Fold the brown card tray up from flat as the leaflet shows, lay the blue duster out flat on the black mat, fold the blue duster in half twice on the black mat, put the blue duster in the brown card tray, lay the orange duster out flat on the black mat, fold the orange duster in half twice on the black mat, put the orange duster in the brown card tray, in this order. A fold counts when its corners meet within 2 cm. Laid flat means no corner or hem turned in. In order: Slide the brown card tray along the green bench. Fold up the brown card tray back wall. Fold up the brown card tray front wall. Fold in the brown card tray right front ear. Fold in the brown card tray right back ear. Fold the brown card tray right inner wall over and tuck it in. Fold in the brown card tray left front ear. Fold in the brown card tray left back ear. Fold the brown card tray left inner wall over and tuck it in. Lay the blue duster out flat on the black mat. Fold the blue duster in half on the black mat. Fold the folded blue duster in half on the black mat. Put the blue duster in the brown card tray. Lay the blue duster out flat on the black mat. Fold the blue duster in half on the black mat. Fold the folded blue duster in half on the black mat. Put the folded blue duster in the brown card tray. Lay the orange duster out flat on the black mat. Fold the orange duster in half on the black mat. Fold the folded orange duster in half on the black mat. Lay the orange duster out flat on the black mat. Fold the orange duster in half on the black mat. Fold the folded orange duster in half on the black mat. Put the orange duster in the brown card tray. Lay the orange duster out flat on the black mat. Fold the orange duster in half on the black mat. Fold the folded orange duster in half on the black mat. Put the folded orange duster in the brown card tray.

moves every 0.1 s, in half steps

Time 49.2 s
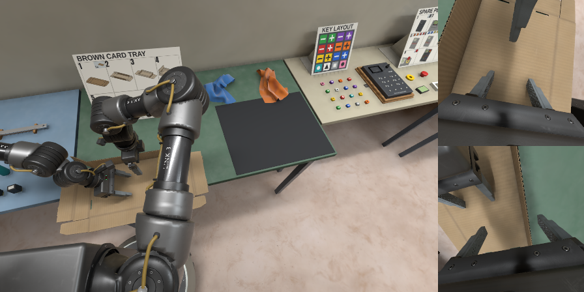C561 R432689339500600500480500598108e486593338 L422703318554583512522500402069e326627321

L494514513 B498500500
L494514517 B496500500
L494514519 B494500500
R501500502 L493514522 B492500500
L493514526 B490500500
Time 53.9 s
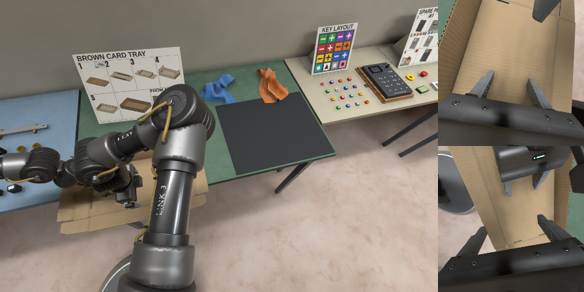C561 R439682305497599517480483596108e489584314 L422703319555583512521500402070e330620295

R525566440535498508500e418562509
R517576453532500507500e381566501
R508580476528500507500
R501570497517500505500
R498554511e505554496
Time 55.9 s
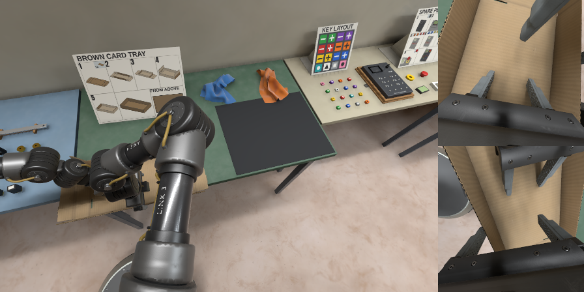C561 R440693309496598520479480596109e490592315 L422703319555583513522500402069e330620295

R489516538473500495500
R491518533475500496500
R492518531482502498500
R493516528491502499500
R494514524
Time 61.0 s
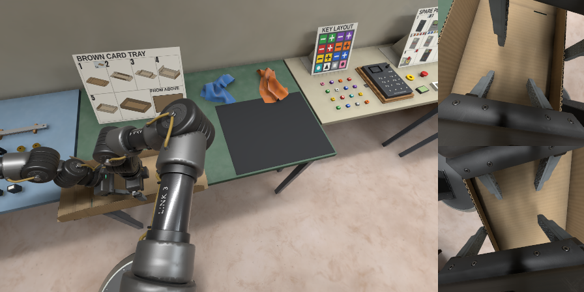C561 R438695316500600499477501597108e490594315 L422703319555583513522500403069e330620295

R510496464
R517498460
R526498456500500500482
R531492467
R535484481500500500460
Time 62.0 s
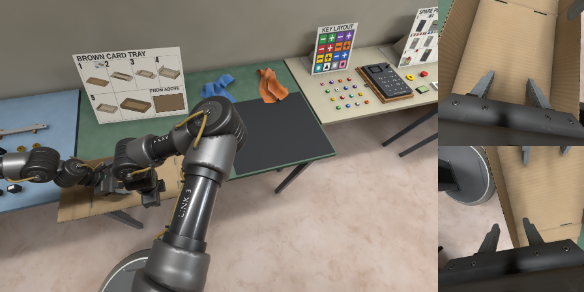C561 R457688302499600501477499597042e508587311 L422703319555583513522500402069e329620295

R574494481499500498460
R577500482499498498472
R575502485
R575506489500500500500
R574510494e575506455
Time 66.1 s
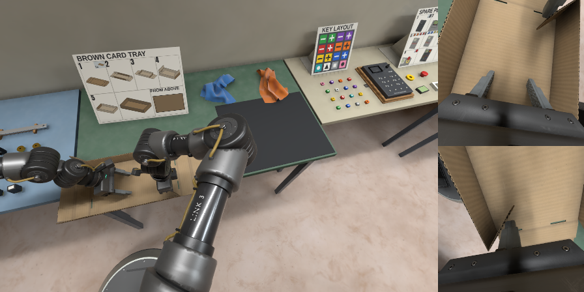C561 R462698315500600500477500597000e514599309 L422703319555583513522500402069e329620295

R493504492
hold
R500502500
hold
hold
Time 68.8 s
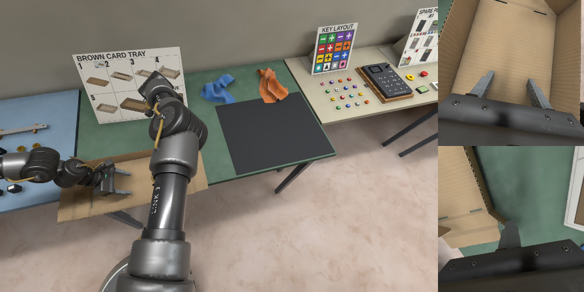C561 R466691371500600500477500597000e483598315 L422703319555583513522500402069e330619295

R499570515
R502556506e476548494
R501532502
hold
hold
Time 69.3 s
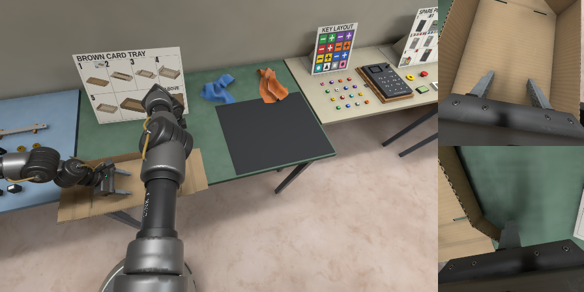C561 R466702372500600500477500597000e476609314 L422703319555583512522500402069e330620295

hold
R503502497
R511504494
R527504486
R542500476
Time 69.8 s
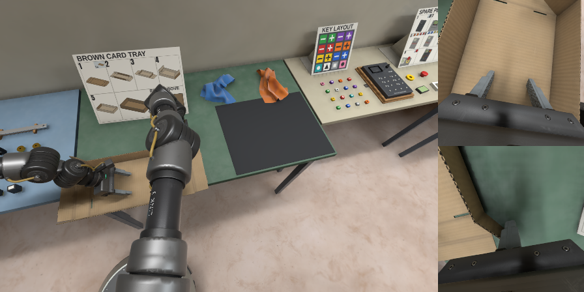C561 R469702370500600500477500597000e480607314 L422703319555583512522500402069e330620295

R546494464
R541490455
R530490448
R519492446
R508492446
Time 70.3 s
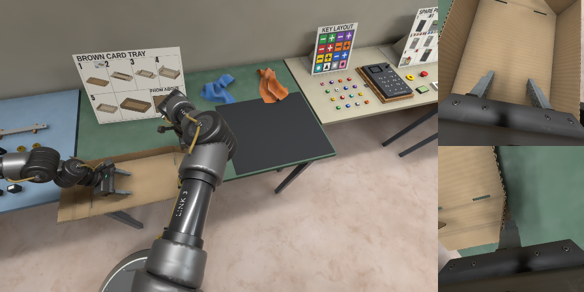C561 R477700359500600501477499597000e503601312 L422703319555583512522500402069e330620295

R496492444
R483494442
R472496442
R460496449e506492498
R448498457
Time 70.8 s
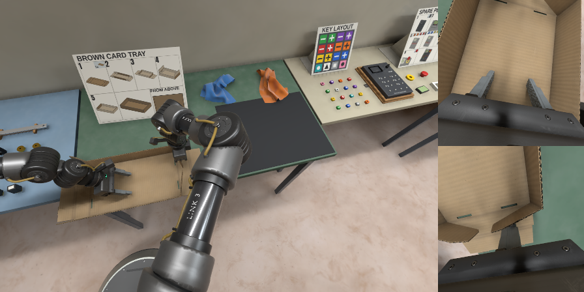C561 R472698346500600501477499597000e511598310 L422703319555583512522500402069e329620295

R447500471
R448502481
R452504492
R455504499
R462506506
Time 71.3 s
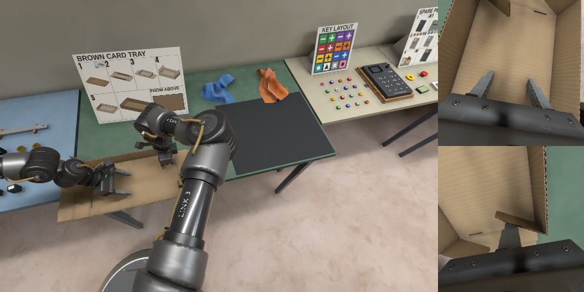C561 R460699342500600500477500597000e504599312 L422703319555583512522500402069e329620295

R467506508
R476506509
R484504508
R492502507
hold
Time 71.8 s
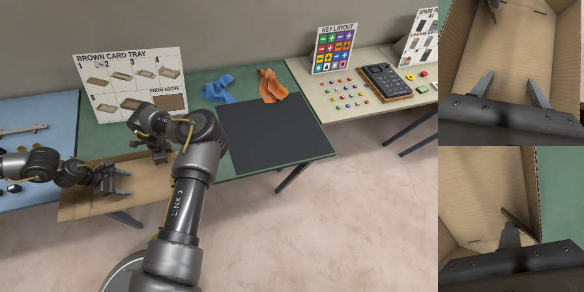C561 R454700344500600500477500597000e498600314 L422703319555583512522500402069e329620295

hold
hold
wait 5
R518498496
R537492491500502500500e536486493
R560478491500508500500
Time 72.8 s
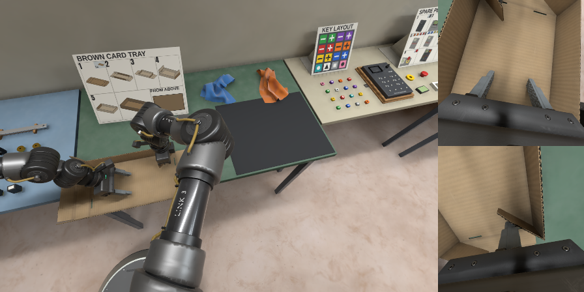C561 R457699343500600500477500597000e501600313 L422703319555583512522500402069e329620295

R570462493500518500500
R565450497498528501500
R552446498498534501500
R541454496497538503500
R539464490496538506500
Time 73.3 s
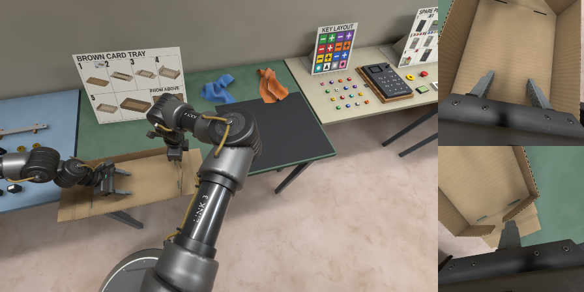C561 R472687341499600500504501600000e516593308 L422703319555583512522500402069e329620295

R543476484494538507500
R544484482493538509500
R547492476493538509500e558500468
R546494475491536512500
R546498475492536512500
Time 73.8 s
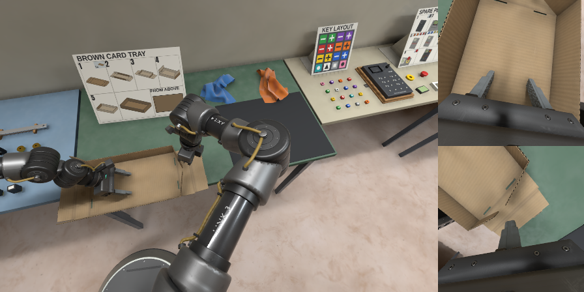C561 R483684336491600496532507595000e530592301 L422703319555583512522500402069e329620295

R544498475492536514500
R543504473490536512500
R542506474490536512500
R538510475490534512500
R538514475488534513500e543510461
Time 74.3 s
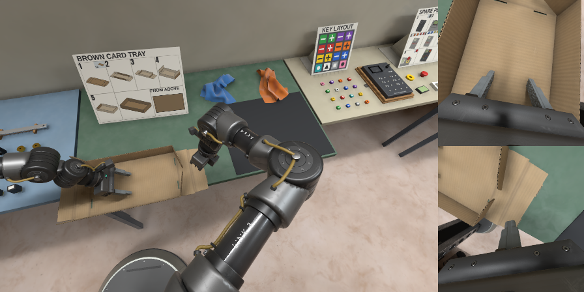C561 R494685329477597493560520578000e544595291 L422703319555583512522500402069e329620295

R535516474486536514500
R532520476487536511500
R528524477487534511500
R526526478485534512500
R523530477483534513500
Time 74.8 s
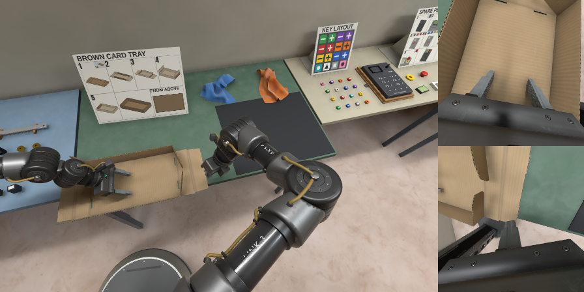C561 R501690323465593490577535553000e553599282 L422703319555583512522500402069e329620295

R523534475483534511500
R521538475483532511500
R517542477483532511500
R512556481485530512500
R508568482488526509500
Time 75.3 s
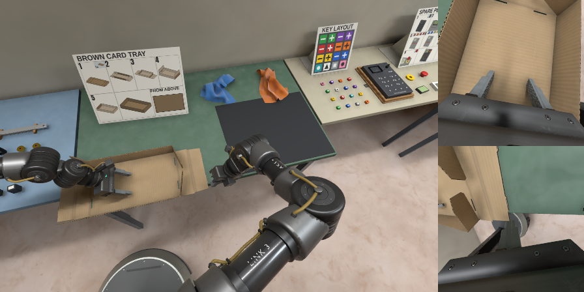C561 R505701317453588488584548525000e557606275 L422703319555583512522500402069e329620295

R502566489493516505500
R497552497
R494530500
R498512501500500500500
hold
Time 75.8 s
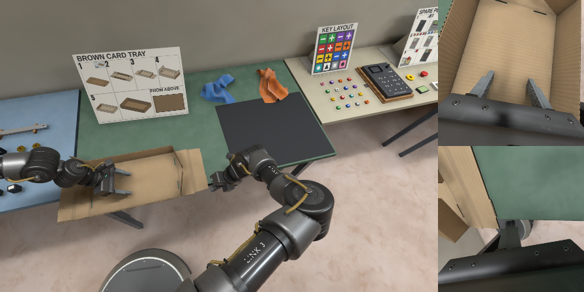C561 R505710316451587488584550520000e555612276 L422703319555583512522500402069e329620295

hold
hold
R485502499
R473500497e496496506
R475488496499500503500
R487472499500500504500
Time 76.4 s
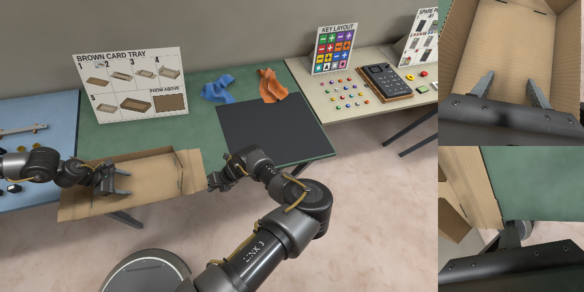C561 R502710315451587488584550520000e555612276 L422703319555583512522500402069e329620295

R489458498498500511500
R482450498495500517524
R480450497494500524500
R480458497493498528540
R476468498492498531536
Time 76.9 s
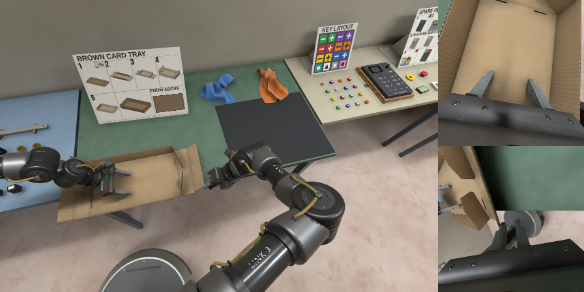C561 R499698315439578486576563518025e558609273 L422703319555583512522500402069e330620295

R473476501492500531500
R461476504493500532500
R449474506495500532500
R438476512493500528500
R436482517494500525500
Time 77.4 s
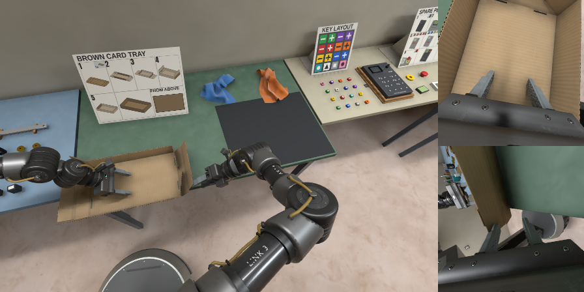C561 R489692315422559481557581514047e556613275 L422703319555583512522500402069e329620295

R456490514495500517500
hold
hold
hold
R478498515499502503500
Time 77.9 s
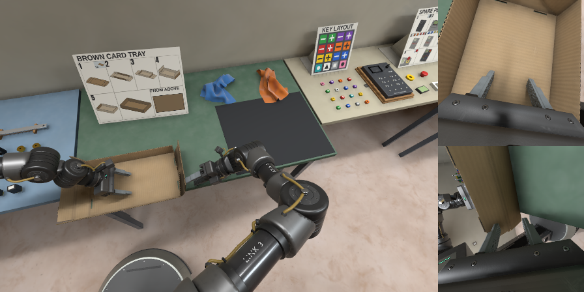C561 R483691317418553480551585513047e554615277 L422703319555583512522500402069e329620295

R457494527
R438490534500500504500
R436486534e469504533
R445490535500500500500
R457496535502502493500
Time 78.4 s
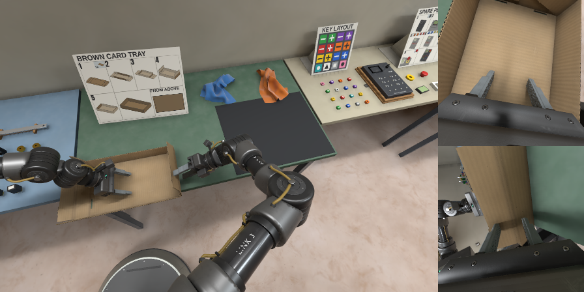C561 R472688323416551480549586512047e547617283 L422703319555583512522500402069e330619295

R472502527503502486500
R482504520504502482500
R487504517505500479500
R487504517505500479500
R487506517507500472500
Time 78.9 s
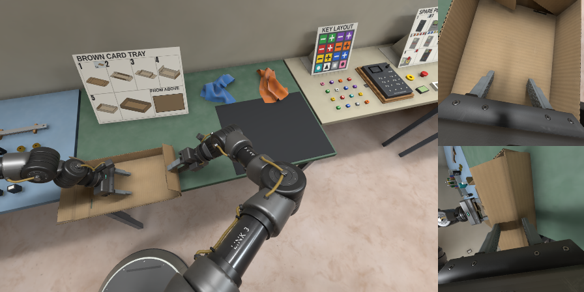C561 R467688329424563482561578515047e543614288 L422703319554583512522500402069e330619295

R488510515507502468500
R491512510508502463500
R493514505508502463500
R494514502508500463500e475474526
R496514501508500465500
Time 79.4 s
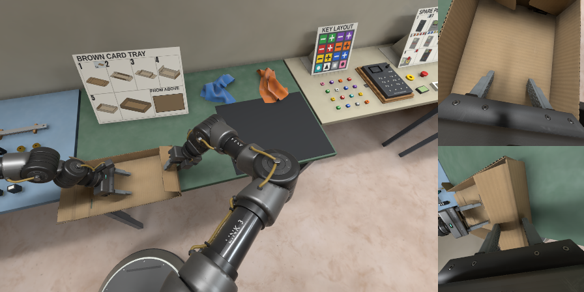C561 R464690330445583487580556519047e539609294 L422703319555583512522500402069e330620295

R499514503509500467500
R499514503508500469500
R501512502505500479500
hold
hold
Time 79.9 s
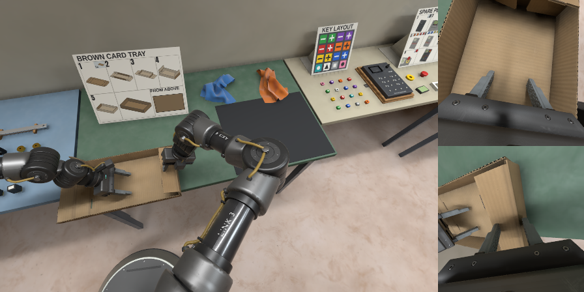C561 R464691330462592491590539522047e533605298 L422703319555583512522500402069e329620295

hold
hold
hold
R500514500
R500520500
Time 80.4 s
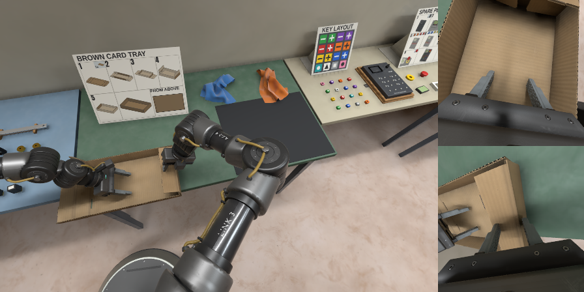C561 R464692330462592491590539522047e533606299 L422703319555583512522500402069e329620295

R502526499
R504526500498502501497
R504522500500502494507
R504518500503500484504
R504514500506500475500
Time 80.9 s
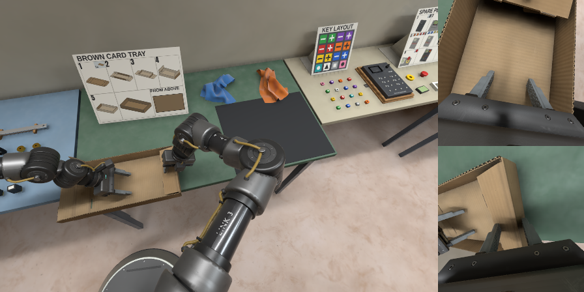C561 R464695330464593492590537521045e531607299 L422703319555583512522500402069e329620295

R504512500506500475504
R506514500506500470504
R506516500505500468504
R509518501505500468504e446488528
R507518502506498475504
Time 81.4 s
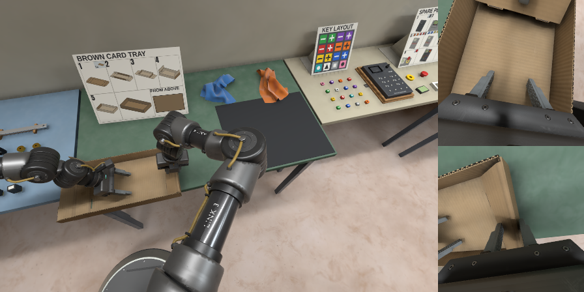C561 R465697331487599497597513522034e521604306 L422703319555583512522500402069e329620295

R507516502503498484500
R504512500502500493500
hold
hold
R506514500500500496504
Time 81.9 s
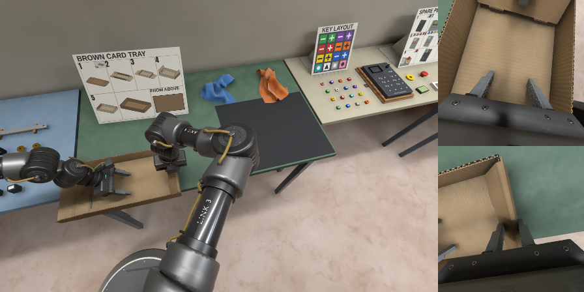C561 R465698331496600500597504523029e517604307 L422703319555583512522500402069e329620295

R509518501499500492500
R509518501500500494504
R511518500
R509518501500500500504
R511520500
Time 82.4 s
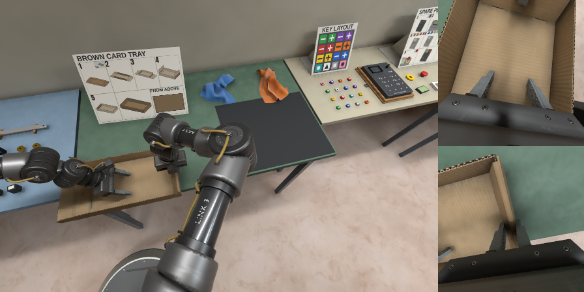C561 R466699331499600500597501523020e516604308 L422703319555583513522500402069e330620295

R513520501
hold
R513522501499500498504
hold
hold
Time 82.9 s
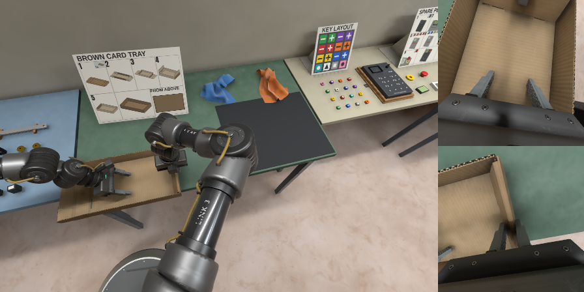C561 R466699331498600500597502524020e517604307 L422703319555583513522500402069e330620295

hold
R511524502
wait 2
R506516500498500501500
R502508499496500508500
R501502497495500515500
R501500497494500517504
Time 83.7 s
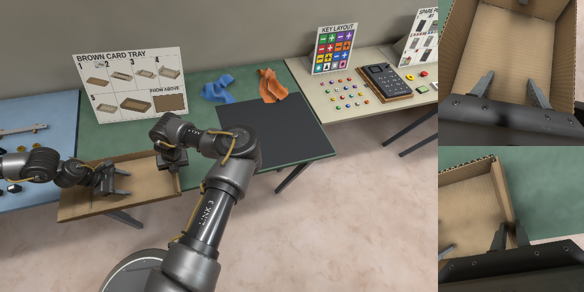C561 R467699331493600499597507523019e520605306 L422703319555583512522500402069e329620295

R504498499495500515500
hold
hold
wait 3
R503498501
R504498500
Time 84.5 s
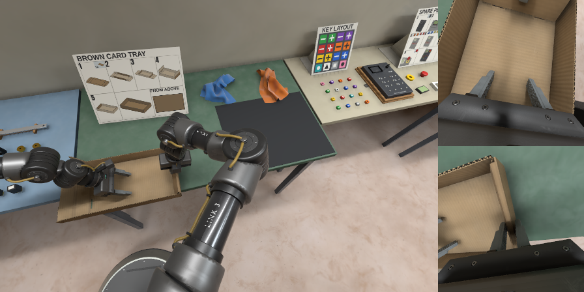C561 R467699331487599497596513523018e523605304 L422703319555583512522500402069e329620295

hold
hold
R504498500500500500500
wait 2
R500498500501500497514
R497498499502500493512
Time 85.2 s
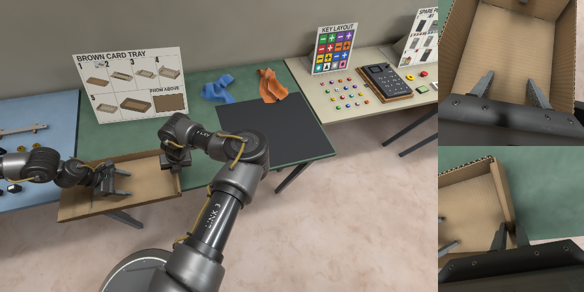C561 R467699331487599497596513523018e524605304 L422703319555583512521500402069e330620295

R496498500502500489500
R496500500503500486500
R498512501503500484500
R498520501503498484500
R500526500
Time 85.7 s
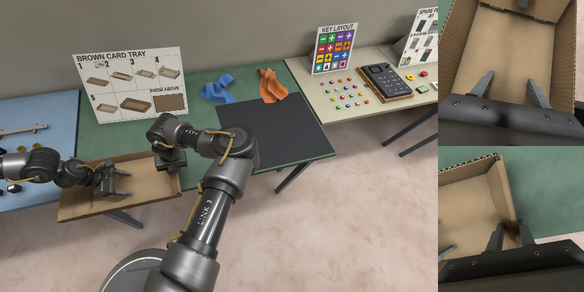C561 R466699331496600499597504523031e517605307 L422703319555583512521500402069e330620295

R502524499500500496500
R503520501
R501514502499500498497
R501508502500500500503
R500504500
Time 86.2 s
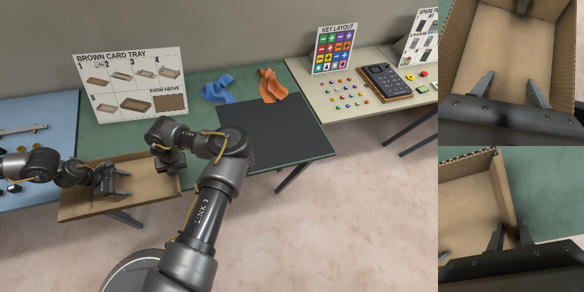C561 R466703331500600500597500523028e515607308 L422703319555583512521500402069e330620295

hold
R500502500499500498497
R501502502
hold
R501502502500500500497
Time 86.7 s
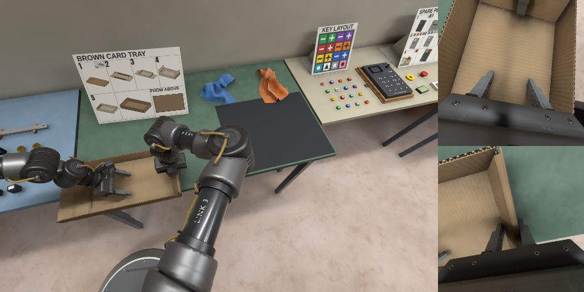C561 R466703330500600500597500523031e515607308 L422703319555583512521500402069e330620295

hold
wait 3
R499504503
R499504503500500500504
hold
hold
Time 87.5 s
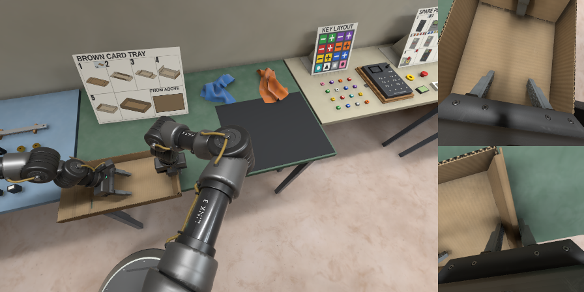C561 R466703330500600500597501523033e515607308 L422703319555583512521500402069e330620295

R501504502500500500497
hold
R501504502502500499507
R501502502499500498490
hold
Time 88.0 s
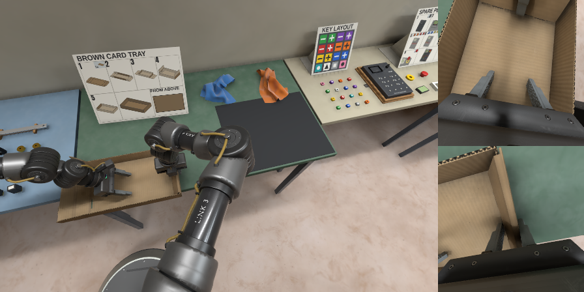C561 R466703330500600500597500523030e515608308 L422703319555583512521500402069e330620295

R500502500500500500490
hold
R498502501502500499504
hold
hold
